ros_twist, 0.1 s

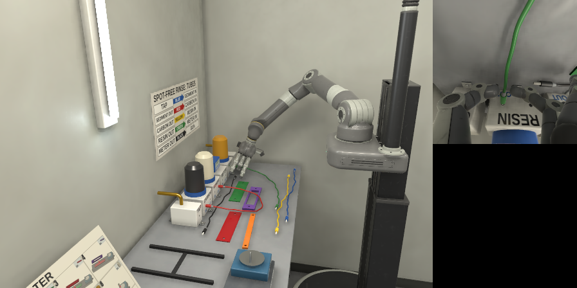R 636 -343 830, 38 1 -92, -4 100 0, 18, tips 0 -22 158, 30 125 156, 0 19 160, -30 125 157. Base. Camera 229 1478 1570, 27 -91 -30, -96 -28 -3

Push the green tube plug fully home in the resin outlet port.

twist: {linear: {x: 0.000, y: 0.000, z: 0.000}, angular: {x: 0.00, y: 0.00, z: 0.00}}
gripper: {position: 0.018}
thumb: {thumb_x: 0.000, thumb_y: 0.000, thumb_z: 0.000}
index: {index_x: 0.000, index_y: 0.000, index_z: 0.000}
middle: {middle_x: 0.000, middle_y: 0.000, middle_z: 0.000}
ring: {ring_x: 0.000, ring_y: 0.000, ring_z: 0.000}
cmd_vel: {linear: {x: 0.000, y: 0.000}, angular: {z: 0.00}}
